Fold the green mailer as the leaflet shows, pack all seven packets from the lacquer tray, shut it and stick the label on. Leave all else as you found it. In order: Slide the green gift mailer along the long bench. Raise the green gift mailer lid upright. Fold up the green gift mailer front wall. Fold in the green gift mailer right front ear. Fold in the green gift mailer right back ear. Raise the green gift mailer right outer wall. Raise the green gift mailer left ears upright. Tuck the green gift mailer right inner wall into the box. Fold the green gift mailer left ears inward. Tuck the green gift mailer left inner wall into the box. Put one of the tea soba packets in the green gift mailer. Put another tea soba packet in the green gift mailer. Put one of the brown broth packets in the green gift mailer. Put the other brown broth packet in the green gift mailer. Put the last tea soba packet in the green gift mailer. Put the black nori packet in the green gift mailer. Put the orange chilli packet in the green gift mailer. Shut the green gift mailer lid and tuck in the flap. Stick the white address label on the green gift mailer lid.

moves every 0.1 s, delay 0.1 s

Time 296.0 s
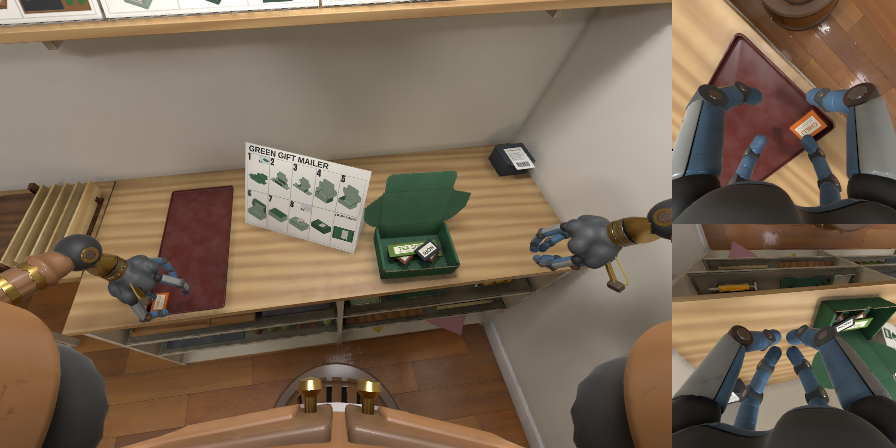C557 R642683344472593522426464557018t500481679i518500678m500519678r481500679e657615224 L373719327522597502508500400091t500555679i555500679m500445679r445500679e332599239 E501557

L500514500
L502506501
L507505504r497499502
L514505511r496499502
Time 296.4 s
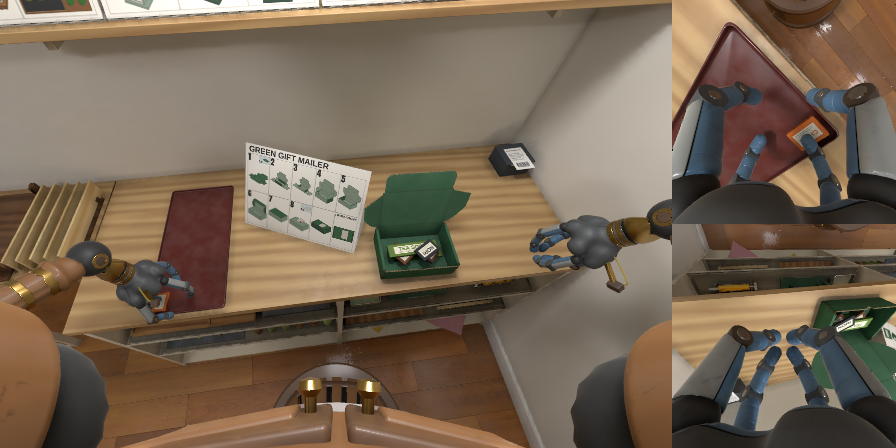C557 R642683344472593522426464557018t500481679i518500678m500519678r481500679e657615224 L373722328521598502510500400091t500555679i555500679m500445679r449501677e333601241 E501557

L520505517r494498503
L523505520
L522504520r493496504
L516500514r492495504
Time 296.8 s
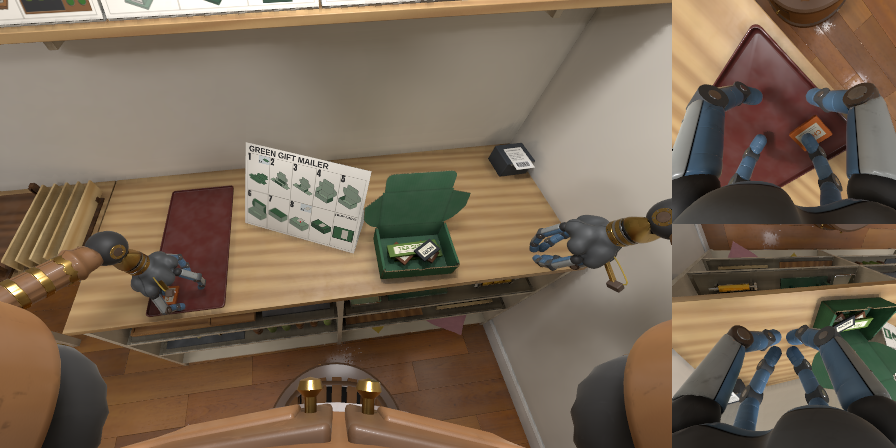C557 R642683344472593522426464557018t500481679i518500678m500519678r481500679e657615224 L381722336520598502510500400091t500555679i555500679m500445679r448503677e334604249 E501557

L509496508
L501492502501500499500r493494503
L493489499501500502500e496489501
L484489496500500507500r501500499
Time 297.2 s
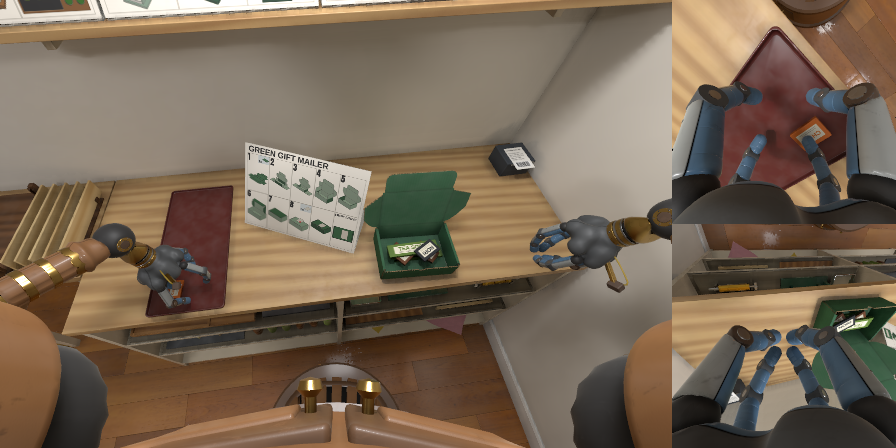C557 R642683343472593522426464557018t500481679i518500678m500519678r481500679e657614223 L383719338519598502510500400091t500555679i555500679m500445679r441497681e334604250 E501557

L477492495499500511500r504503498
L476495495499500512500r504503498
L479497497499500511500r503502499
L488498498499500507500
